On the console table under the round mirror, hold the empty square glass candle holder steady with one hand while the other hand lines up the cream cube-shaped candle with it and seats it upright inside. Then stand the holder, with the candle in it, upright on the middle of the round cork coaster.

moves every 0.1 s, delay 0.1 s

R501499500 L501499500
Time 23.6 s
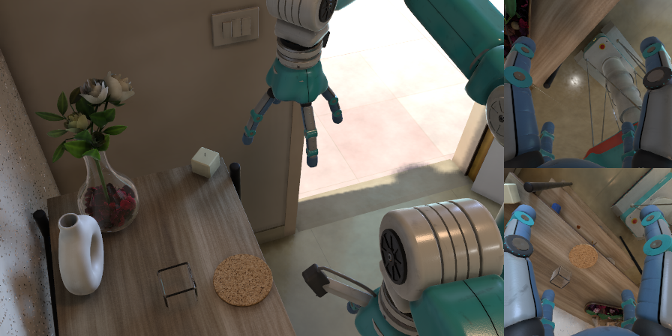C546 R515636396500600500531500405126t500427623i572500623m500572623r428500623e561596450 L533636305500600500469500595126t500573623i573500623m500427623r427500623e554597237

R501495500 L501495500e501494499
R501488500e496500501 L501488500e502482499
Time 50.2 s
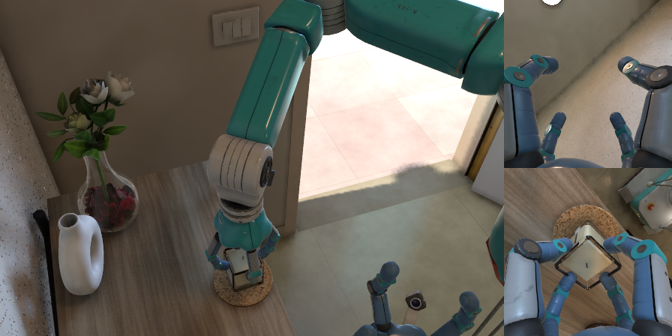C546 R496677366500600499534499406048t500469622i531500622m500530622r470500622e526596426 L534607303500400500469500595084t500549623i548500623m500452623r452500623e584662251

R499501500
R499503500
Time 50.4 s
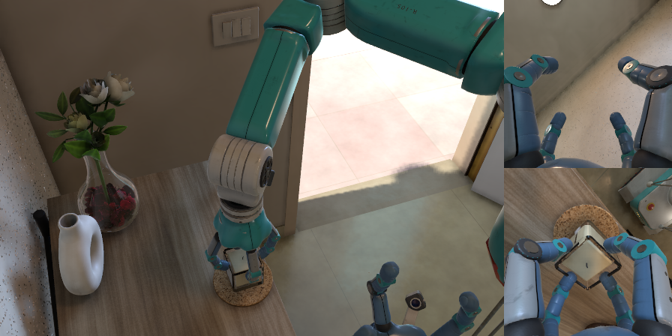C546 R495678366500600499534499406048t500469622i531500622m500530622r470500622e526596426 L534607303500400500469500595084t500549623i548500623m500452623r452500623e584662251

R499503499
R500502499
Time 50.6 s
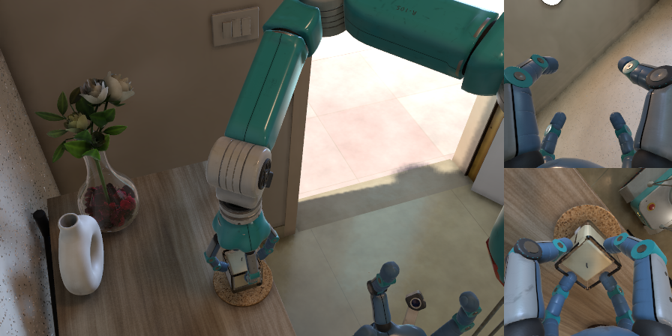C546 R495679366500600500534499406048t500469622i531500622m500530622r470500622e526597425 L534607303500400500469500595084t500549623i548500623m500452623r452500623e584662251

R501502500
R501502501
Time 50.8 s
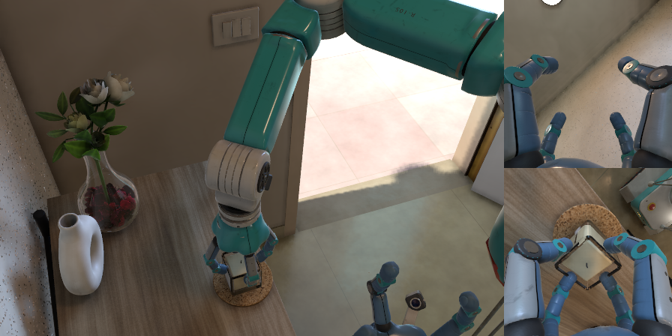C546 R495680365500600499534499406048t500469622i531500622m500530622r470500622e526597425 L534607303500400500469500595084t500549623i548500623m500452623r452500623e584662251

R500503500
R500503500
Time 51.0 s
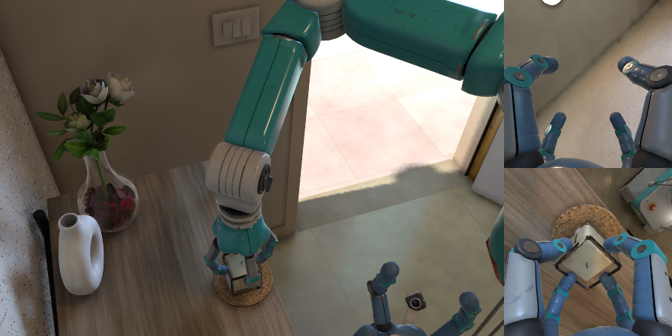C546 R495681366500600499534499406048t500469622i531500622m500530622r470500622e526598425 L534607303500400500469500595084t500549623i548500623m500452623r452500623e584662251

R501498500
Ri482499494m501483494r518499494
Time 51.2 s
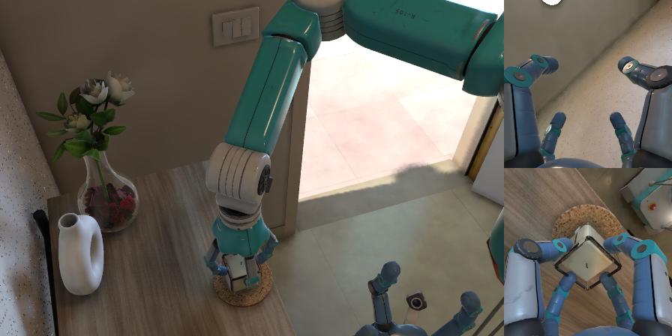C546 R495681365500600499534499406048t500469622i531500622m500530622r470500622e525598425 L535607303500400500469500595084t500549623i548500623m500452623r452500623e584662251

hold
hold
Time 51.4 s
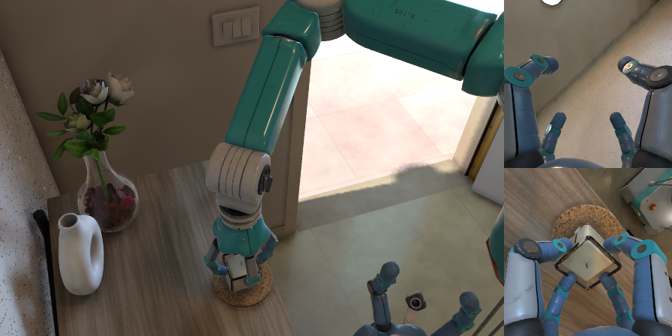C546 R495681365500600499534499406048t500469622i531500622m500530622r470500622e526598425 L534607303500400500469500595084t500549623i548500623m500452623r452500623e584662251

hold
hold
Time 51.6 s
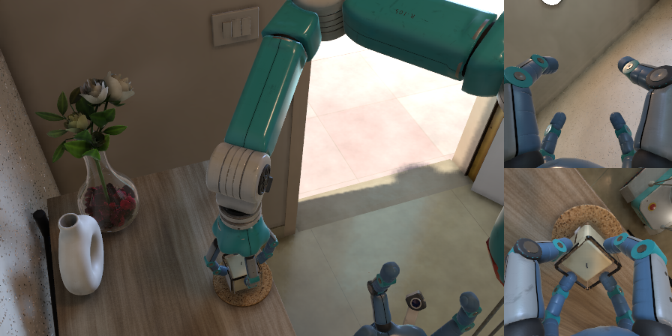C546 R495681365500600500534499406048t500469622i530500622m500530622r470500622e526598425 L534607303500400500469500595084t500549623i548500623m500452623r452500623e584662251

R500498501t500506498i491500497m500491497r509500497
R500497501t500501500i499500500m500499500r501500500
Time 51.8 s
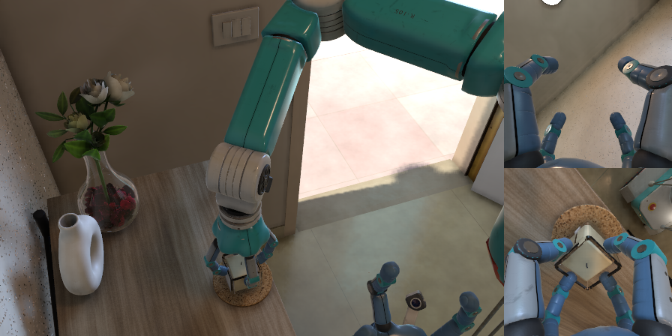C546 R495681365500600499534499406048t500469622i531500622m500530622r470500622e526598425 L534607303500400500469500595084t500549623i548500623m500452623r452500623e584662251

Rt500498500i501500500m500501500r499500500
R501495500t500497500i503500500m500502500r498500500
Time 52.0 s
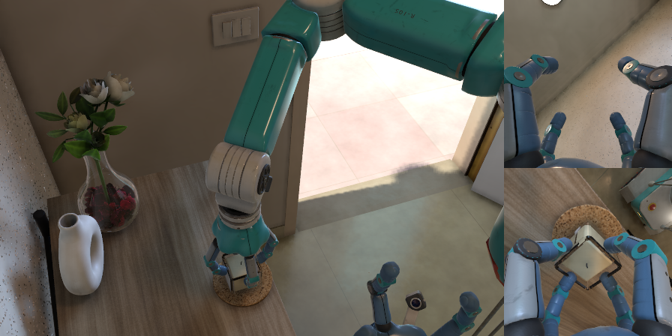C546 R495681366500600499534499406049t500469622i531500622m500531622r469500623e526598425 L534607303500400500469500595084t500549623i548500623m500452623r452500623e584662251

R501489500t500496500i503500500m500503500r497500500
R501481500t500492500i508500500m500508500r491500500
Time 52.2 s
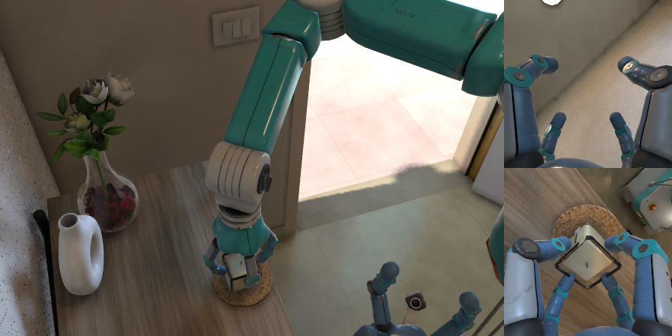C546 R495680366500600500534499406052t500467622i533500623m500533623r468500623e526598425 L534607303500400500469500595084t500549623i548500623m500452623r452500623e584662251

R504471501t500488500i513500500m500513500r486500500
R508462501
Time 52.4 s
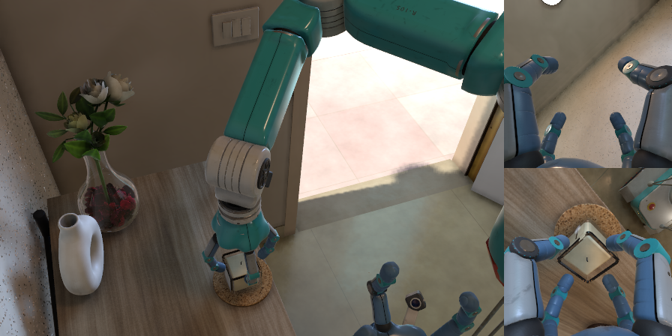C546 R495677366500600499534499406057t500464622i535500623m500535623r465500623e526596426 L534607303500400500469500595084t500549623i548500623m500452623r452500623e584662251

R516460503i508500500m500508500r492500500
R523462504t500497500
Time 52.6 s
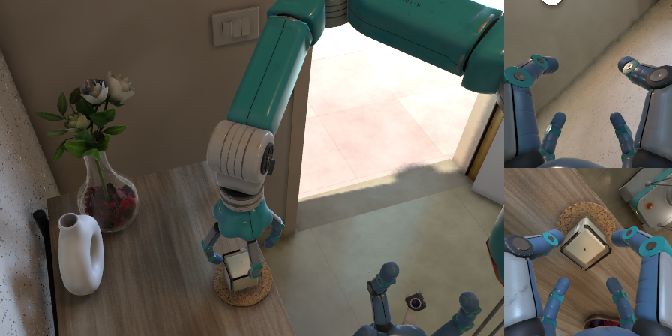C546 R496669366500600499534499406073t500456622i543500623m500543623r457500623e528592427 L534607303500400500469500595084t500549623i548500623m500452623r452500623e584662251

R529465504
R531469504
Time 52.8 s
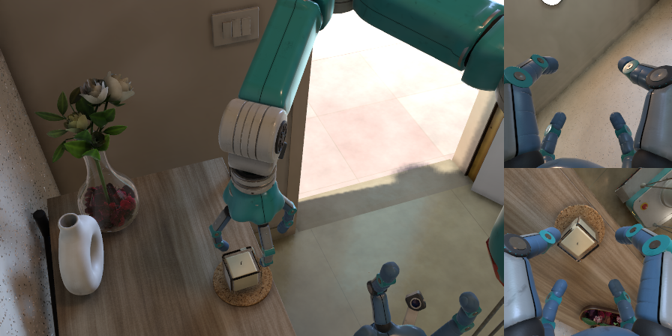C546 R501661367500600499534499406078t500454622i546500623m500546623r454500623e531588430 L534607303500400500469500595084t500549623i548500623m500452623r452500623e584662251

R526476504
R518484503
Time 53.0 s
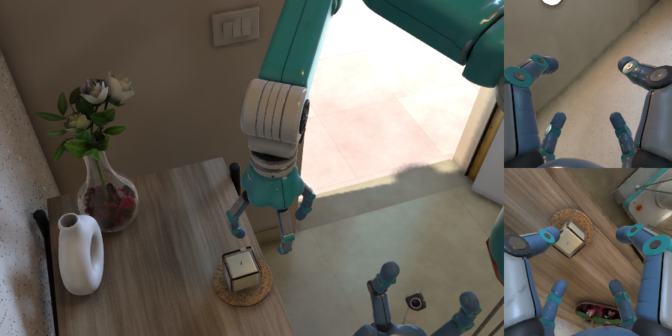C546 R508655367500600499534499406079t500454622i546500623m500546623r454500623e535585433 L534607303500400500469500595084t500549623i548500623m500452623r452500623e584662251

R509491501
R503496500
